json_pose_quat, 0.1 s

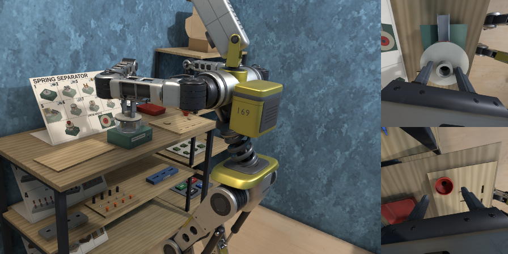R 565 -427 103, 0 0 -100, -100 -7 0, 79. L 497 75 140, 0 0 -100, -99 14 0, 55. Base. Camera -536 1004 573, 56 -76 -33, -79 -61 8
{"right": {"position": [0.565, -0.427, 0.103], "rotation": [0.000, 0.731, -0.682, -0.001], "gripper": 0.079}, "left": {"position": [0.497, 0.075, 0.140], "rotation": [0.000, 0.656, -0.755, 0.000], "gripper": 0.055}, "base": [0.000, 0.000, 0.000]}

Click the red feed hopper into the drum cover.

{"left": {"position": [0.497, 0.076, 0.153], "rotation": [0.000, 0.656, -0.754, 0.000]}}
